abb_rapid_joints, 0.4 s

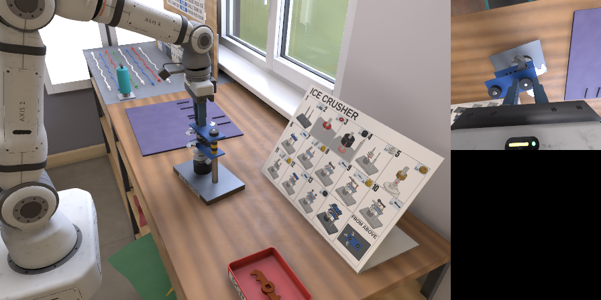R joints -16 10 106 0 64 -165, 498 129 195, 1 0 -100, -2 100 0, 26. Torso joints 405. Camera 266 -694 643, 29 79 -54, 94 -35 0
MoveAbsJ [-16.4,9.7,105.7,-0.2,64.3,-164.8], vmax, fine, tool0;
g_MoveTo 25.9;
Set_torso [405.0];

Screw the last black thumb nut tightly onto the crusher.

MoveAbsJ [-16.5,9.6,105.9,-0.2,64.2,-158.7], vmax, fine, tool0;
g_MoveTo 0.1;
